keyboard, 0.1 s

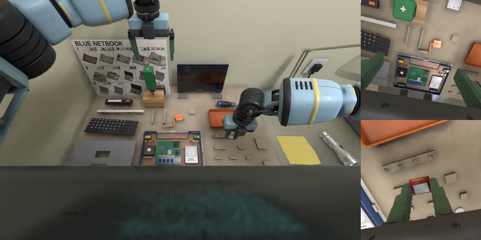R 218 532 299, 0 100 0, 100 0 -7, 29. L -90 274 474, 0 100 0, 100 0 0, 110. Base. Head 0 54. Camera 1418, 0 81 58, 100 0 0

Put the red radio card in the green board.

R> a21 r1 s1 x29
